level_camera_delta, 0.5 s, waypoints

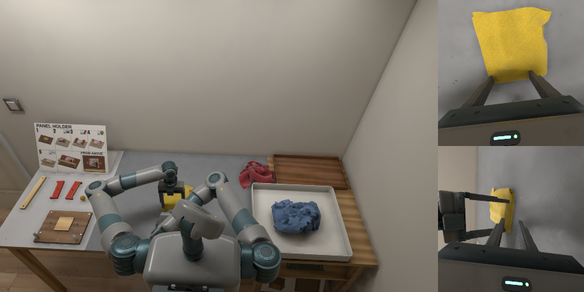R -227 1299 798, 3 62 78, -1 78 -62, 36. L -229 1325 876, 0 99 -14, 100 0 -1, 100. Base. Camera 1349, 1 70 71, 100 -2 0

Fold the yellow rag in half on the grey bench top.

R497504500500502501500 L502507500500500500500 B500500500
